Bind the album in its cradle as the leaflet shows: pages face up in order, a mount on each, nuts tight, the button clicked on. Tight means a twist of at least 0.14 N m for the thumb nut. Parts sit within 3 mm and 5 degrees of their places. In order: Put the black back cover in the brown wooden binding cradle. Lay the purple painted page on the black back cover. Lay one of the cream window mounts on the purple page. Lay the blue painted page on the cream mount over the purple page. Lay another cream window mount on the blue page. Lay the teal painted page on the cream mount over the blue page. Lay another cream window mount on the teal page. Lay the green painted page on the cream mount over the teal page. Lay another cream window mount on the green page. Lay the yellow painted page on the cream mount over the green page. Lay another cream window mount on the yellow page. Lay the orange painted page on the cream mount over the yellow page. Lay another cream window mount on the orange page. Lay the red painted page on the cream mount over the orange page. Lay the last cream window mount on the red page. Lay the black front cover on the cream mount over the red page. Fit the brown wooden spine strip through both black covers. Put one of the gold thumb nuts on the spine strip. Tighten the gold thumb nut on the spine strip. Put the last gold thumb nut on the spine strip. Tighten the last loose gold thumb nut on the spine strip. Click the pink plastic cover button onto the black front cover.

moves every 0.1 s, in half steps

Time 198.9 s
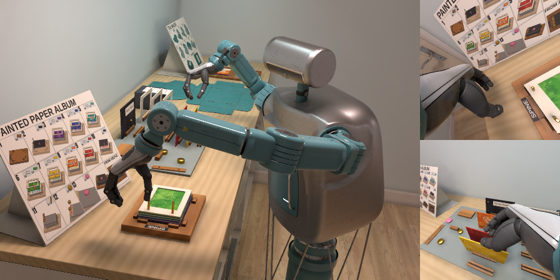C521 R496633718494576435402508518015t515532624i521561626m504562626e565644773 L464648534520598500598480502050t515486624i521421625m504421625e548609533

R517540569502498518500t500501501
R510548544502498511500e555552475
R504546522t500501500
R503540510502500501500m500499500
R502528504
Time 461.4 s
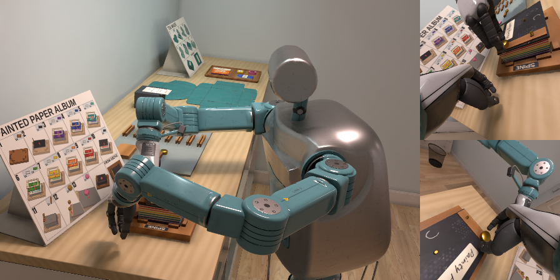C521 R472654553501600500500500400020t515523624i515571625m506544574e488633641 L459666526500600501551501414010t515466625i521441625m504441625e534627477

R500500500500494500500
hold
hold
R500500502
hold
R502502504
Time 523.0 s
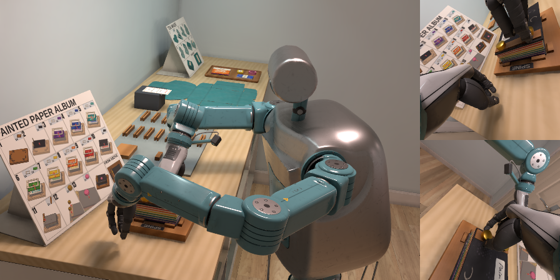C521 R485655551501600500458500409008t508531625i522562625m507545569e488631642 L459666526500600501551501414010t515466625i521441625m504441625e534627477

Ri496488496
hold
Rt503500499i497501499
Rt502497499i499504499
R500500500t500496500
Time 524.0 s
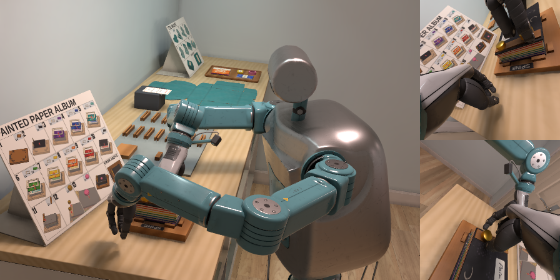C521 R485655551501600500458501409011t503529624i527565625m507545570e488631642 L459666526500600501551501414010t515466625i521441625m504441625e534627477

Rt505511499i498489498
Rt510513498i493487496
Rt512509499i494490497
Ri494491497
Rt511508499
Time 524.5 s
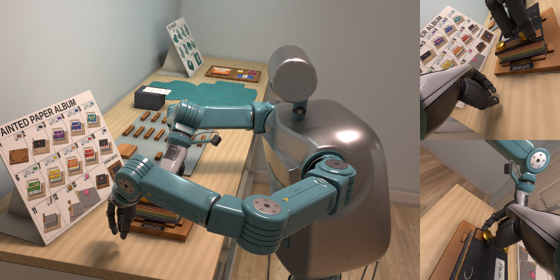C521 R485655551501600500458501409003t503534625i528559625m507545570e488631642 L459666526500600501551501414010t515466625i521441625m504441625e534627477

Rt512509498i494491496
Rt512510497i494491496
Rt512511496i493490495
Rt512512496
Rt511513496i495488496
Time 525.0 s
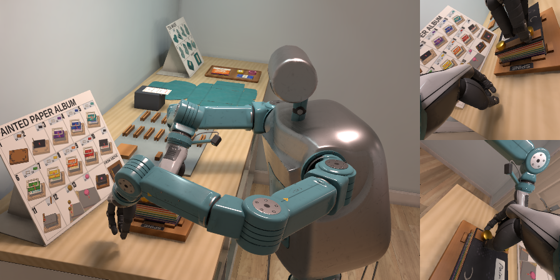C521 R485655551501600500458501409008t508531625i521562625m507545570e488631642 L459666526500600501551501414010t515466625i521441625m504441625e534627477

Rt510514496i497488496
Rt505501500i497501500
Rt503498499i499503499
Rt502496499i500504499
Rt498498499i503503499
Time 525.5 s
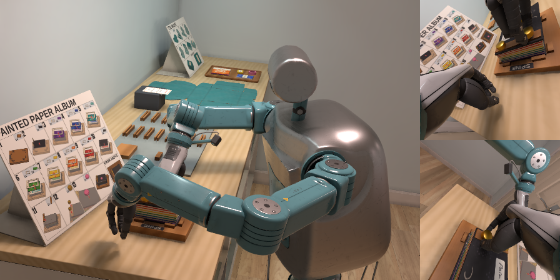C521 R485655551501600500458501409013t515528625i515566625m507545570e488631642 L459666526500600501551501414010t515466625i521441625m504441625e534627477

Rt492500500i508500500
Rt486504500i512496501
Rt486507500i512493500
Rt492508500i507493500
Rt501510500i500491499
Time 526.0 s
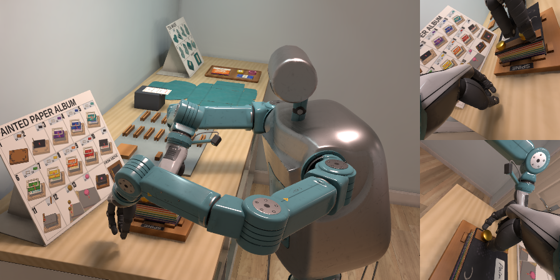C521 R485655551501600500458501409007t500531624i530562625m507545570e488631642 L459666526500600501551501414010t515466625i521441625m504441625e534627477

Rt509513499i495488497
Rt511513498i494487496
Rt512508499i495491497
Ri494491497
Rt512508498
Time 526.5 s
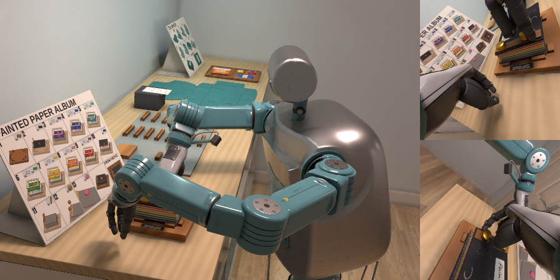C521 R485655551501600500458501409003t503534625i527559625m507545570e488631642 L459666526500600501551501414010t515466625i521441625m504441625e534627477

Ri494491496
Rt512510497i494490496
Rt513511496i494490495
Ri494489496
Rt511514496
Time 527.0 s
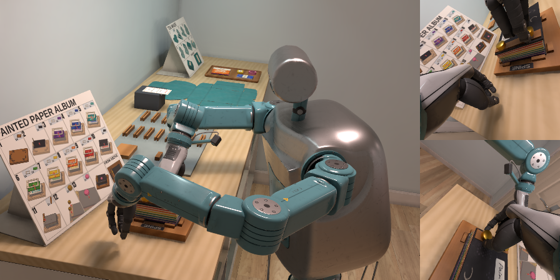C521 R485655551501600500458501409009t510530625i519563625m507545570e488631642 L459666526500600501551501414010t515466625i521441625m504441625e534627477

hold
Rt503499499i498502499
Rt502496499i499504499
Rt500497499i501504499
R500500500t495499500i506502500
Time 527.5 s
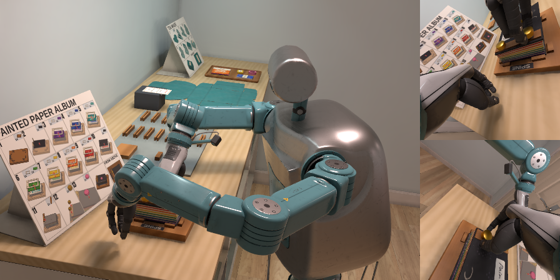C521 R485655551501600500458501409014t515527624i515566625m507545570e488631642 L459666526500600501551501414010t515466625i521441625m504441625e534627477

Rt488502500i511498500
Rt485506500i513494500
Rt489508500i510493500
Rt498509500i503492500
Rt506512499i496489498
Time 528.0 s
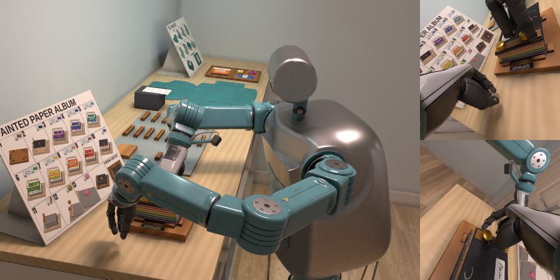C521 R485655551501600500458501409005t500533624i530561625m507545570e488631642 L459666526500600501551501414010t515466625i521441625m504441625e534627477

Rt510513498i493487496
Rt511509499i494490497
Rt511508499i495491497
Rt512508499i495491497
Rt512509498i495491496
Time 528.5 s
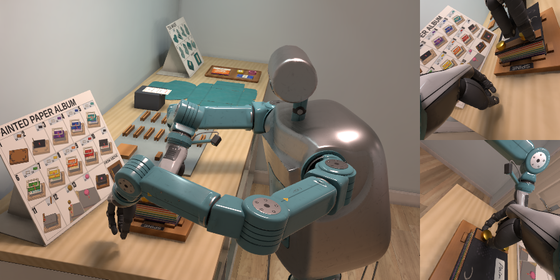C521 R485655551501600500458501409004t504534625i526559625m507545570e488631642 L459666526500600501551501414010t515466625i521441625m504441625e534627477

Rt512510497i494491496
Rt513511496i494490495
Ri494489495
Rt511513496i495488496
Rt510514496
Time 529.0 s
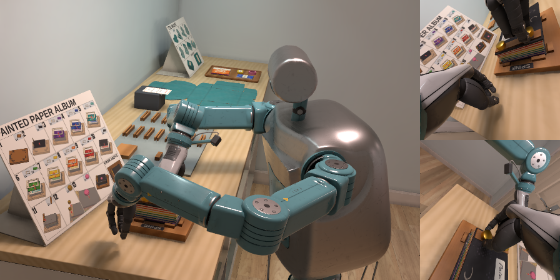C521 R485655551501600500458501409010t511529625i518563625m507545570e488631642 L459666526500600501551501414010t515466625i521441625m504441625e534627477

Rt504500500i497501500
Rt502497499i499503499
Rt500496499i500504499
Rt497498499i504503499
Rt491501500i509500500
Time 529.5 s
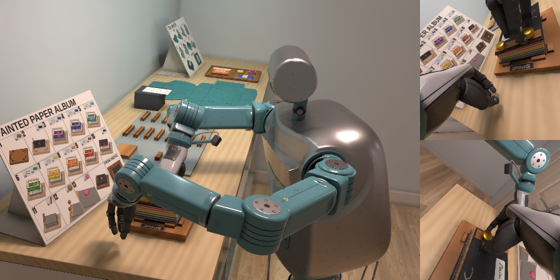C521 R485655551501600500458501409015t514526624i516567624m507545570e488631642 L459666526500600501551501414010t515466625i521441625m504441625e534627477

Rt486505500i513496500
Rt487507500i512493500
Rt494509500i506492500
Rt503511500i499490499
Rt509513499i494487497
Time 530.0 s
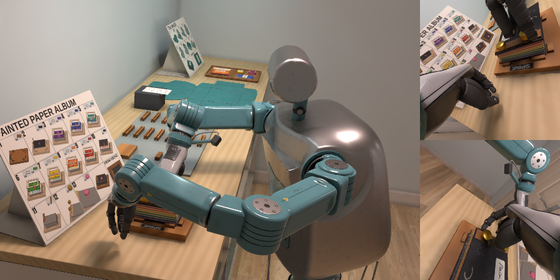C521 R485655551501600500458501409003t500534624i530559625m507545570e488631642 L459666526500600501551501414010t515466625i521441625m504441625e534627477

Rt512509499i494490497
hold
Rt511508499i494491497
Rt511509498i494491496
Rt512510497i494491496
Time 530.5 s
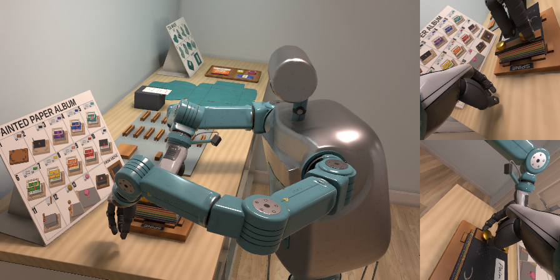C521 R485655551501600500458501409005t504533625i525560625m507545570e488631642 L459666526500600501551501414010t515466625i521441625m504441625e534627477

Rt512511496i494490495
Rt513512496
Rt512513496i495489496
hold
Rt505501500i496500500
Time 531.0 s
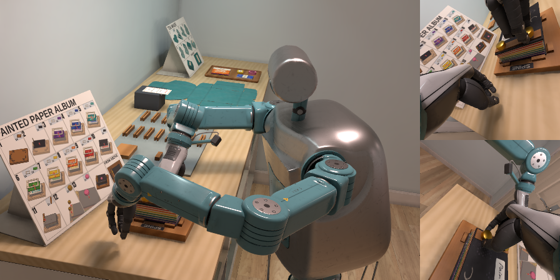C521 R485655551501600500458501409010t512529625i517563625m507545570e488631642 L459666526500600501551501414010t515466625i521441625m504441625e534627477

Rt503499500i499502500
Rt501496499i499504499
Rt499497499i502503499
Rt493499499i506501500
Rt488503500i512497500
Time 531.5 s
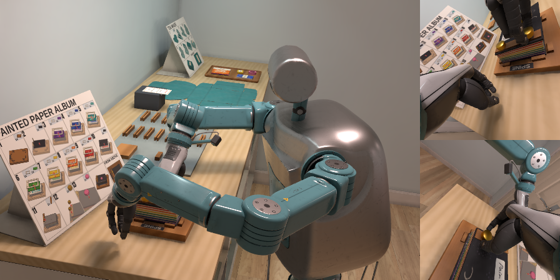C521 R485655551501600500458501409016t513526624i518567625m507545570e488631642 L459666526500600501551501414010t515466625i521441625m504441625e534627477

Rt486507500i513494500
Rt491508500i509493500
Rt499510500i501491499
Rt507512499i495488498
Rt510513498i493487496
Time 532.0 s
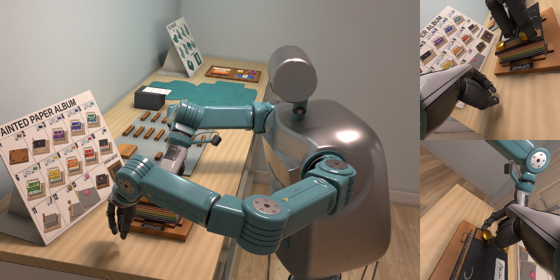C521 R485655551501600500458501409002t501535624i529558625m507545570e488631642 L459666526500600501551501414010t515466625i521441625m504441625e534627477

Rt512508499i495491497
Ri495491497
Rt512508498i495491496
Rt512509498i494491496
Rt512510497i494491496
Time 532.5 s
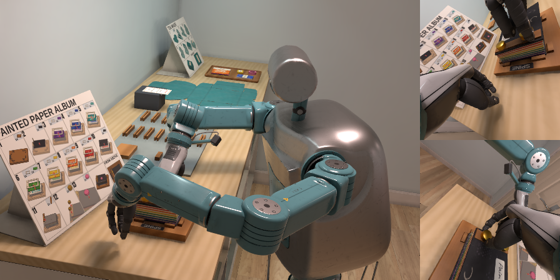C521 R485655551501600500458501409005t505533625i525560625m507545570e488631642 L459666526500600501551501414010t515466625i521441625m504441625e534627477

Rt512511497i494490496
Rt512512496i495489496
Ri496488496
Rt510514496
Rt503500499i497501499
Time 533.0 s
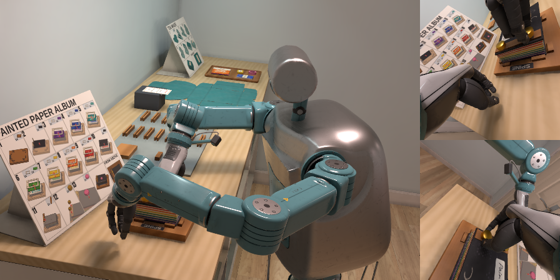C521 R485655551501600500458501409010t513529625i517563625m507545570e488631642 L459666526500600501551501414010t515466625i521441625m504441625e534627477

Rt502497499i499504499
Rt500497499i500504499
Rt496498500i505502500
R500500500t490501500i510499500
Rt486505500i513495500
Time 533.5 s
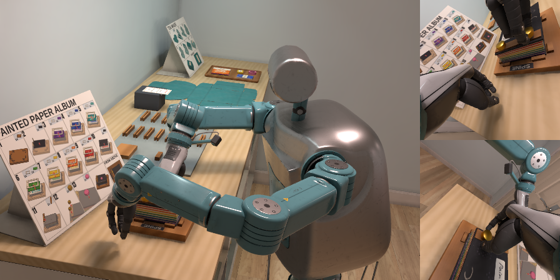C521 R485655551501600500458501409015t513526624i518567625m507545570e488631642 L459666526500600501551501414010t515466625i521441625m504441625e534627477

Rt487507500i511493500
Rt495509500i504492500
Rt504512499i497489498
Rt510514498i493487496
Rt512509499i494490497
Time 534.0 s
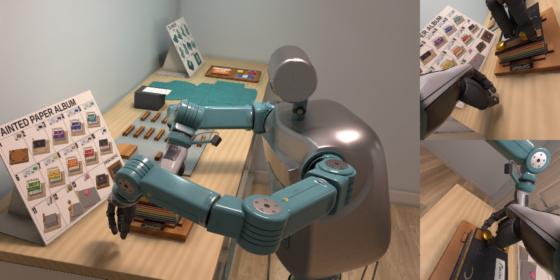C521 R485655551501600500458501409002t501535624i529558625m507545570e488631642 L459666526500600501551501414010t515466625i521441625m504441625e534627477

Ri495491497
Rt512508499i495491497
Rt512509498i495491496
Rt512510497i494491496
Rt513511496i494490495
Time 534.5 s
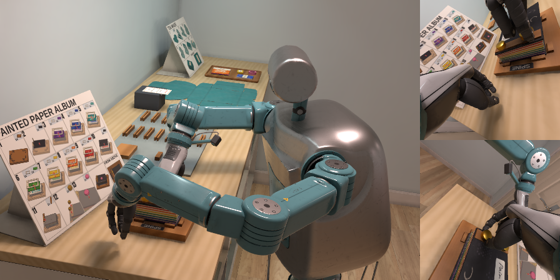C521 R485655551501600500458501409005t505533625i525560625m507545570e488631642 L459666526500600501551501414010t515466625i521441625m504441625e534627477

Ri494489495
Rt512513496i495488496
Ri497488496
Rt505501500i497500500
Rt503498499i499503499
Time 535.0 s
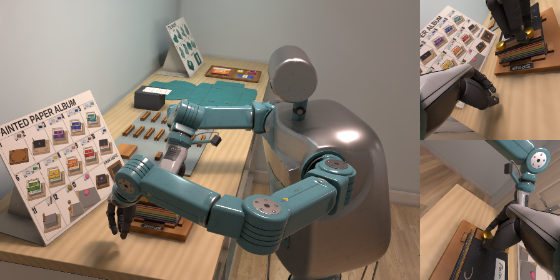C521 R485655551501600500458501409011t514529625i516564625m507545570e488631642 L459666526500600501551501414010t515466625i521441625m504441625e534627477

Rt501496499i499504499
Rt498498499i503503499
Rt492500500i508500500
Rt487504500i513496500
Rt486507500i512493500
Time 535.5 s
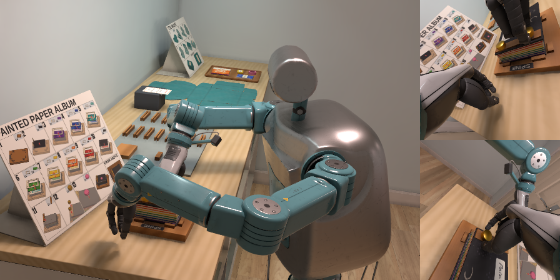C521 R485655551501600500458501409015t510526624i521567625m507545570e488631642 L459666526500600501551501414010t515466625i521441625m504441625e534627477

Rt492508500i507493500
Rt501510500i500491499
Rt508513499i494488498
Rt510513498i493487496
Rt511508499i494491497
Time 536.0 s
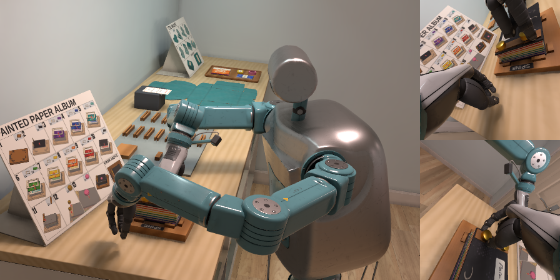C521 R485655551501600500458501409001t502535624i528558625m507545570e488631642 L459666526500600501551501414010t515466625i521441625m504441625e534627477

Rt512508499
Rt512508498i495491496
Rt512509497i494491496
Rt512510497
Rt512511496i494490495
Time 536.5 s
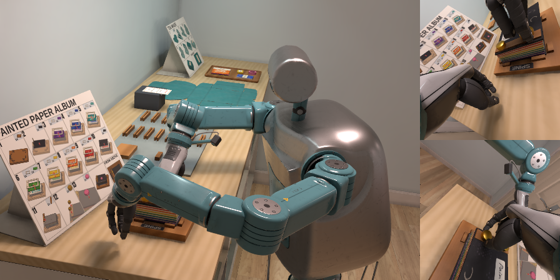C521 R485655551501600500458501409006t506532624i524561625m507545570e488631642 L459666526500600501551501414010t515466625i521441625m504441625e534627477

Rt511513496i495489496
Rt511514496
hold
Rt503499500i498502500
Rt502496499i499504499
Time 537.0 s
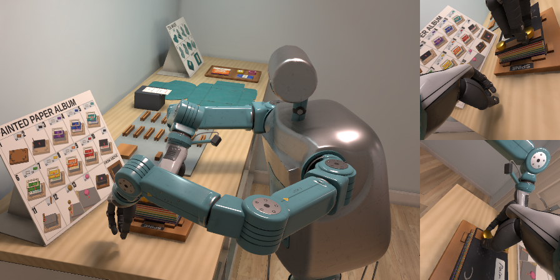C521 R485655551501600500458501409011t514529625i516564625m507545570e488631642 L459666526500600501551501414010t515466625i521441625m504441625e534627477

Rt499496499i500504499
Rt494499500i505502500
Rt489502500i511498500
Rt486506500i513494500
Rt490508500i510493500
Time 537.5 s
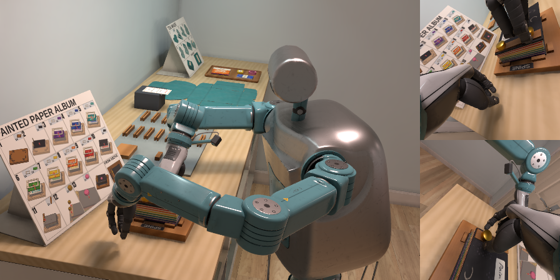C521 R485655551501600500458501409012t505528624i526565625m507545570e488631642 L459666526500600501551501414010t515466625i521441625m504441625e534627477

Rt497509500i503492500
Rt506512499i497489498
Rt510513498i493487496
Rt512509499i494490497
hold
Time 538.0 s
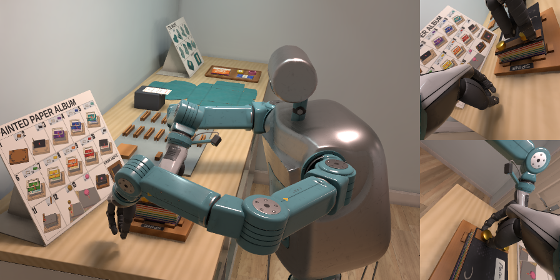C521 R485655551501600500458501409002t502535624i527559625m507545570e488631642 L459666526500600501551501414010t515466625i521441625m504441625e534627477

Rt512508498i495491496
R500502500i494491496
Rt512510497
Rt512511497i494490496
Rt512512496i495489495
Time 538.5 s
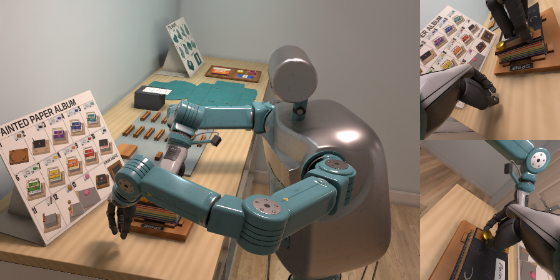C521 R485655551501600500458500409007t507531625i522562625m507545570e488631642 L459666526500600501551501414010t515466625i521441625m504441625e534627477

Rt511513496i495488496
Rt510514496
Rt504500500i497501500
Rt502497499i499503499
Rt501496499i500504499
